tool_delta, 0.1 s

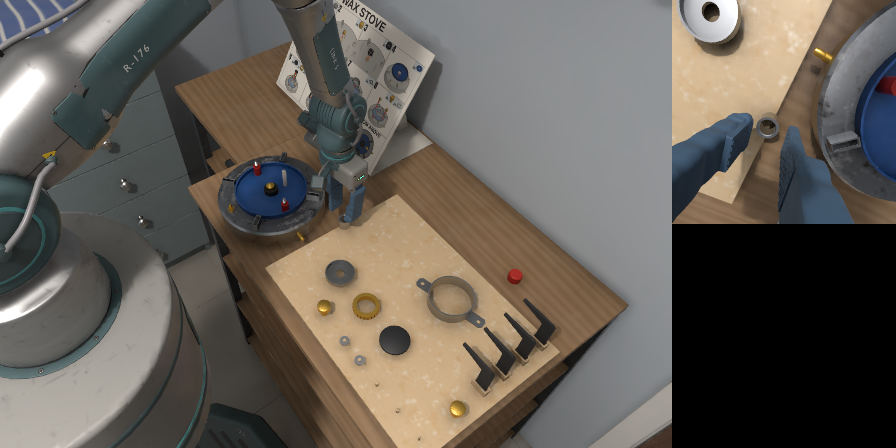R -1 831 709, 0 100 0, -70 0 71, 32. Camera 893, 0 78 62, 100 1 0

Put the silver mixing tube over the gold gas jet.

R499496510501500501500
